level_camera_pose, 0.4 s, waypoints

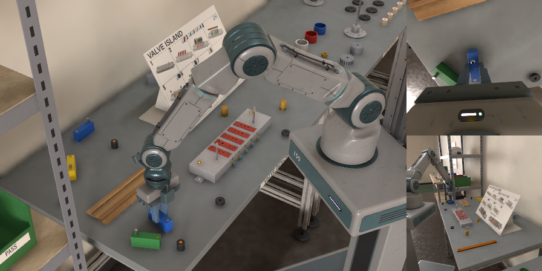R -116 1108 1073, -1 100 0, 70 0 72, 21. Base. Camera 1148, 0 62 79, 100 0 0
R471777518499600500570500572021 B500500500

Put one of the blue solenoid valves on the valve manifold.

R481767534500600500570500572000
